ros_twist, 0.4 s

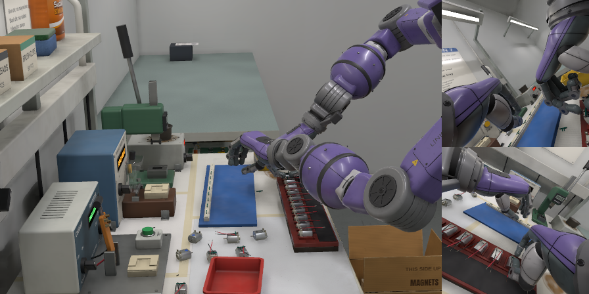R 428 -290 33, 3 13 -99, 100 3 3, 0, tips 18 36 105, 18 58 108, 7 43 73, -10 40 66. L 532 -248 84, 48 -48 -73, -47 57 -68, 10, tips 15 -34 124, 21 -59 126, 4 -59 125, -12 -60 122. Base. Camera 492 1248 570, 6 -96 -28, -100 -5 -3

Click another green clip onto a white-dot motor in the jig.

right_twist: {linear: {x: 0.003, y: 0.000, z: 0.016}, angular: {x: 0.00, y: 0.00, z: -0.05}}
right_gripper: {position: 0.003}
right_thumb: {thumb_x: -0.002, thumb_y: -0.002, thumb_z: 0.003}
right_index: {index_x: 0.000, index_y: -0.002, index_z: 0.000}
right_middle: {middle_x: 0.000, middle_y: 0.000, middle_z: 0.000}
right_ring: {ring_x: 0.000, ring_y: 0.000, ring_z: 0.000}
left_twist: {linear: {x: 0.000, y: 0.000, z: 0.000}, angular: {x: 0.00, y: 0.00, z: 0.00}}
left_gripper: {position: 0.010}
left_thumb: {thumb_x: 0.000, thumb_y: 0.000, thumb_z: 0.000}
left_index: {index_x: 0.000, index_y: 0.000, index_z: 0.000}
left_middle: {middle_x: 0.000, middle_y: 0.000, middle_z: 0.000}
left_ring: {ring_x: 0.000, ring_y: 0.000, ring_z: 0.000}
cmd_vel: {linear: {x: 0.000, y: 0.000}, angular: {z: 0.000}}
